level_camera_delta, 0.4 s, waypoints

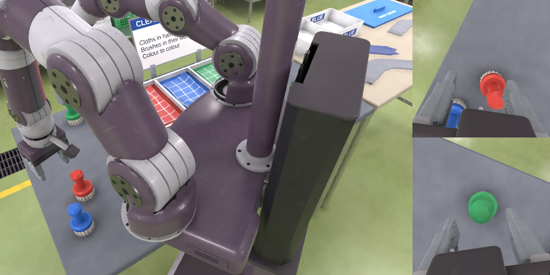R -471 635 856, -28 95 11, 37 0 93, 62. L -400 618 522, -17 98 12, 57 0 82, 62. Base. Camera 758, 0 70 72, 100 -1 0

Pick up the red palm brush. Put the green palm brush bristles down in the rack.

R483560509500500500500 L551512504500509500500 B500500500
